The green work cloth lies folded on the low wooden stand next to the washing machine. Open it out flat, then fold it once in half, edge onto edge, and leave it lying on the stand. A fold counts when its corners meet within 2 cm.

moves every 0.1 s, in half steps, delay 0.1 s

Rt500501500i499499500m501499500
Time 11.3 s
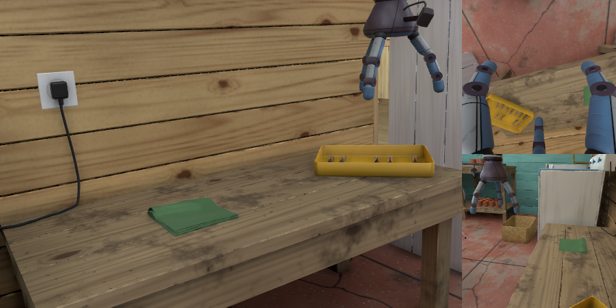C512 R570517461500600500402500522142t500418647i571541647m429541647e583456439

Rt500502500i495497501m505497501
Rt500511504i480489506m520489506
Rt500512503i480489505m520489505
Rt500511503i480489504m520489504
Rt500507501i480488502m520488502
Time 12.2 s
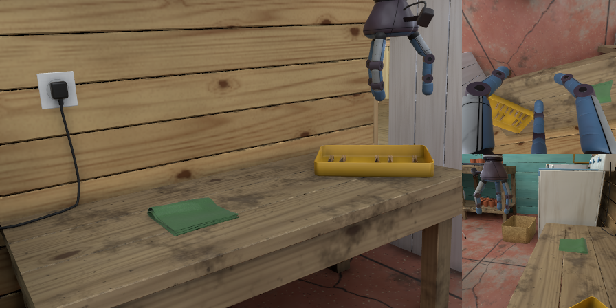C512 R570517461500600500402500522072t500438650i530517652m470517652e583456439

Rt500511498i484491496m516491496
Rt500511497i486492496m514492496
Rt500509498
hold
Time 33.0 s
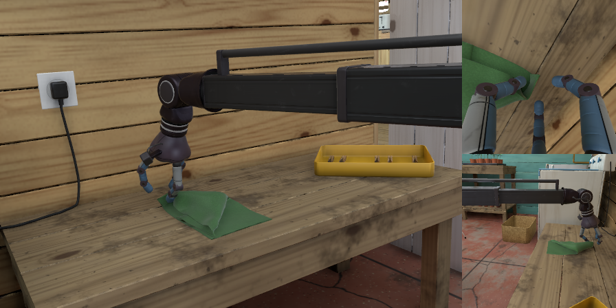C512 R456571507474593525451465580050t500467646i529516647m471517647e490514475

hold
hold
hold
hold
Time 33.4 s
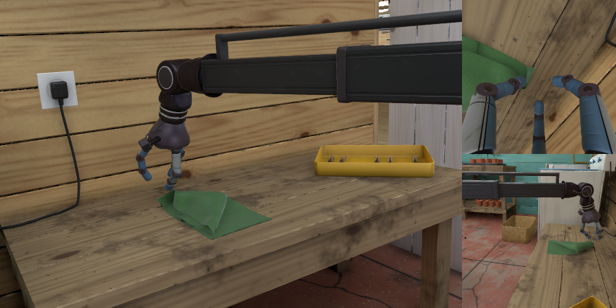C512 R456565507474593525451465580050t500467646i529516647m471517647e490508475

R505500495498502501500
R524504467491508496500
R545510436485516492500
R563512411480520489500
R569514403478524487500
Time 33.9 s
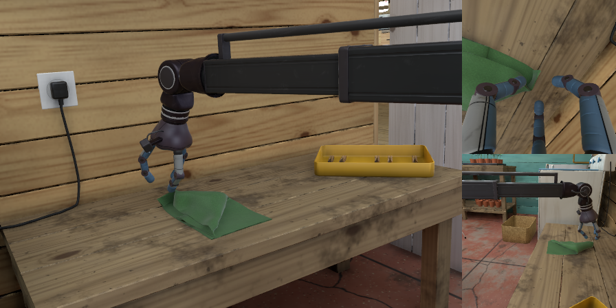C512 R459566503477595522453469583050t500467646i529516647m471517647e491508472

R573512402477524485500
R573510400477526483500
R573508400479526483500
R571506400479526483500
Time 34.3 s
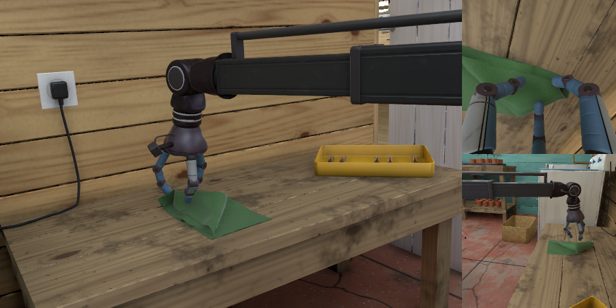C512 R470568486486598513463483591050t500467646i529516647m471517647e498508462

R571504400481526482500
R568502405481524482500
R548500431486518487500
R528500464
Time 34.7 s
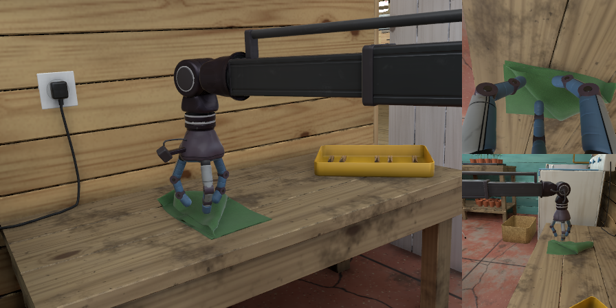C512 R482569469497600503476496597050t500467646i529516647m471517647e503508451

hold
hold
hold
hold
R500504500
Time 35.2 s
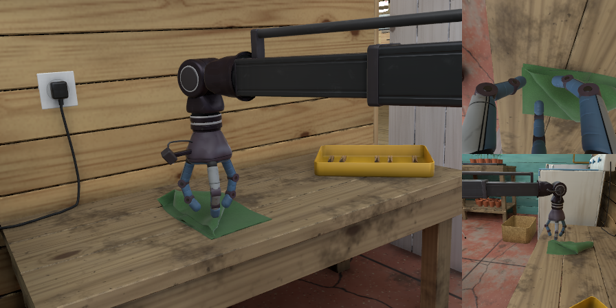C512 R486569464500600499481501598050t500467646i529516647m471517647e505508449

R500516500e499516498
R500534500e499534498
R500546500e499546498
R500548500e500548500
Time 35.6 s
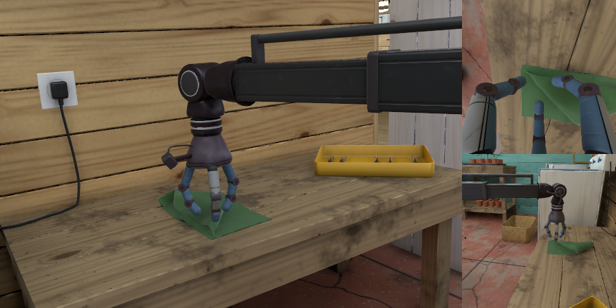C512 R486573464500600499481501598050t500467646i529516647m471517647e505510449

R500534500e500534500
hold
hold
hold
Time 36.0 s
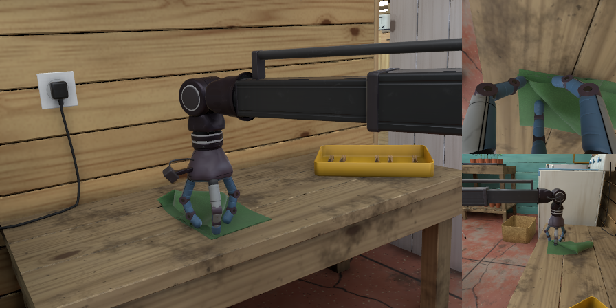C512 R486578464500600499481501598050t500467646i529516647m471517647e505516449

hold
Rt500504500i496498500m504497500
hold
Rt500504500i496498500m504497500
Rt500504500i496497500m504498500
Rt500504500i496497500m504498500
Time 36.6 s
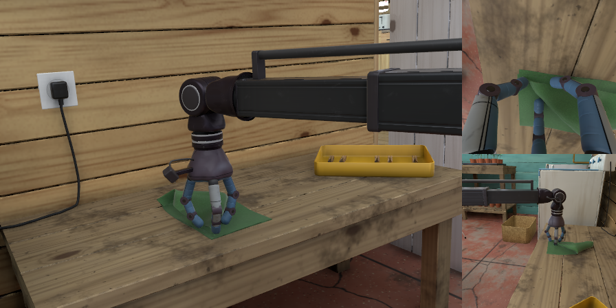C512 R486578464500600499481501598041t500472646i525515647m475514647e505516449

Rt500504500i496497500m504498500
Rt500504500i495498500m504498500
Rt500504500i495498500m504498500
Rt500504500i495497500m504498500
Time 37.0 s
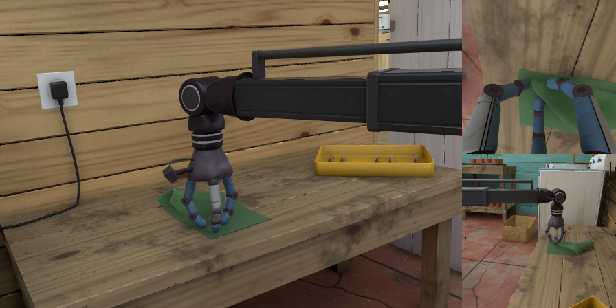C512 R486578464500600499481501598031t500477646i521512647m480512647e505516449

Rt500504500i495497500m504498500
Rt500504500i495497500m504497500
Rt500505500i495497500m504497500
Rt500505500i495497499m505497500
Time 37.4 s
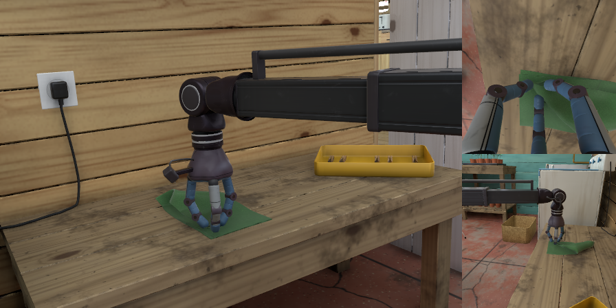C512 R486578464500600499481501598021t500481647i516509647m484509647e505516449

Rt500505500i494496499m505497500
Rt500505500i493496499m506497500
Rt500506500i497498499m507497499
Rt500503499i495497498m505498498
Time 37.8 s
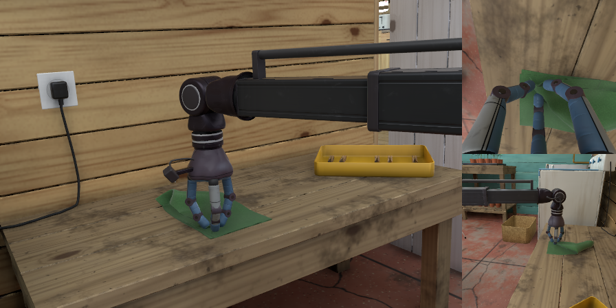C512 R486578464500600499481501598016t500484648i514508649m486508648e505516449

Rt500508496i488493494m512494494
Rt500512494i482490491m517491491
Rt500513494i480489489m518490490
hold
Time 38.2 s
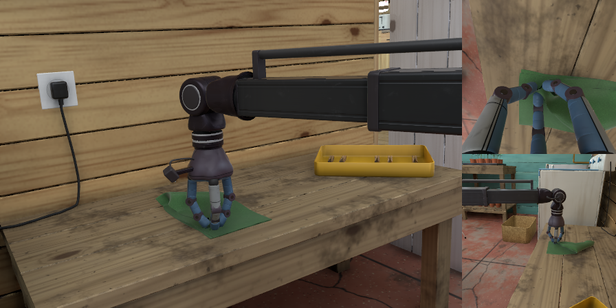C512 R486578465500600500481500598010t500489646i513508648m489505647e505516449

Ri482489490
Rt500507496m512497494
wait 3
R500498500
R500488500e499488498
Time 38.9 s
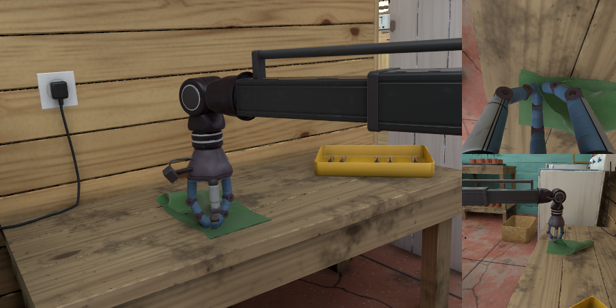C512 R486578464500600500481500598003t500491645i510508647m493500645e505516449

R500472500e499472498
R500454500e499456498
R500442500e499446498
R500444500e500446500
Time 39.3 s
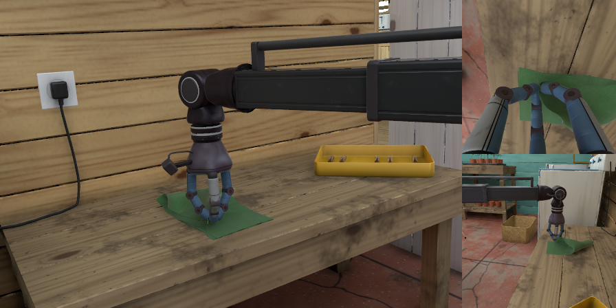C512 R486573464500600499481501598002t500491645i508507646m492499645e505513449

R500458500e501458498
hold
hold
hold
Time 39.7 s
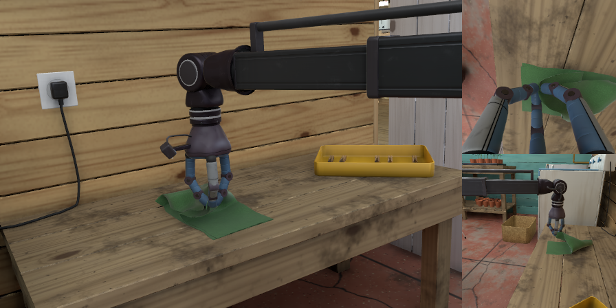C512 R486567464500600499481501598002t500491644i508508646m492499645e505505449

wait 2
R502496499
R502484499e501484498
R500466500e502466499
R500446500e500452500
R500434500e500444500
